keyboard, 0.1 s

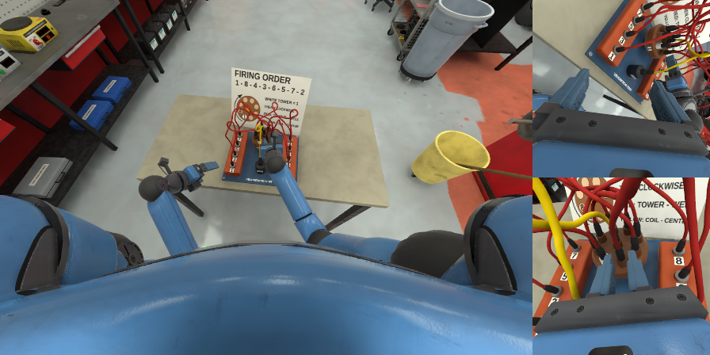R 11 684 545, -12 47 88, 99 0 13, 22. L -236 617 337, 35 71 62, 74 -61 28, 94. Base. Head 0 63. Camera 832, 0 89 45, 100 0 0

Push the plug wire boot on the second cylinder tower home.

R> d1 r1 s6 e2
